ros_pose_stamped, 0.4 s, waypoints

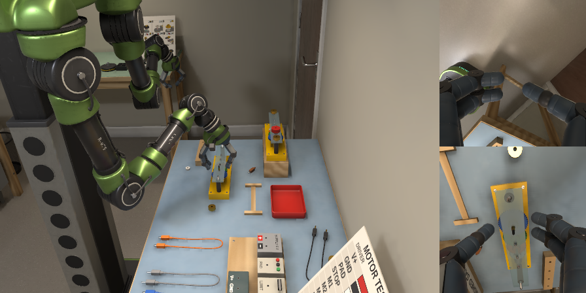R 372 99 117, -2 1 -100, -100 3 2, 49, tips 0 -34 146, 12 33 146, -12 33 147. L 100 759 142, 0 0 -100, 85 53 0, 22, tips 0 20 130, 12 -19 130, -12 -19 131. Base. Camera 499 -1005 851, -9 85 -51, 100 7 -5
right_pose: {position: {x: 0.3724, y: 0.0994, z: 0.1173}, orientation: {x: 0.698, y: -0.716, z: -0.009, w: 0.003}}
right_gripper: {position: 0.0494}
right_thumb: {thumb_x: 0.0000, thumb_y: -0.0338, thumb_z: 0.1456}
right_index: {index_x: 0.0115, index_y: 0.0326, index_z: 0.1464}
right_middle: {middle_x: -0.0115, middle_y: 0.0327, middle_z: 0.1468}
left_pose: {position: {x: 0.1001, y: 0.7587, z: 0.1418}, orientation: {x: 0.486, y: 0.874, z: -0.001, w: 0.001}}
left_gripper: {position: 0.0219}
left_thumb: {thumb_x: 0.0000, thumb_y: 0.0202, thumb_z: 0.1296}
left_index: {index_x: 0.0115, index_y: -0.0186, index_z: 0.1302}
left_middle: {middle_x: -0.0115, middle_y: -0.0190, middle_z: 0.1306}
base: {forward: 0.0000, left: 0.0000, turn_left: 0.000}

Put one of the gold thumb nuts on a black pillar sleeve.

right_pose: {position: {x: 0.3652, y: 0.0218, z: 0.1051}, orientation: {x: 0.705, y: -0.709, z: -0.010, w: 0.010}}
right_gripper: {position: 0.0499}
right_thumb: {thumb_x: 0.0000, thumb_y: -0.0336, thumb_z: 0.1456}
right_index: {index_x: 0.0115, index_y: 0.0320, index_z: 0.1464}
right_middle: {middle_x: -0.0115, middle_y: 0.0329, middle_z: 0.1469}
left_pose: {position: {x: 0.0999, y: 0.7590, z: 0.1414}, orientation: {x: 0.486, y: 0.874, z: -0.001, w: 0.001}}
left_gripper: {position: 0.0222}
left_thumb: {thumb_x: 0.0000, thumb_y: 0.0203, thumb_z: 0.1295}
left_index: {index_x: 0.0115, index_y: -0.0187, index_z: 0.1302}
left_middle: {middle_x: -0.0115, middle_y: -0.0191, middle_z: 0.1305}
base: {forward: 0.0001, left: 0.0004, turn_left: 0.000}
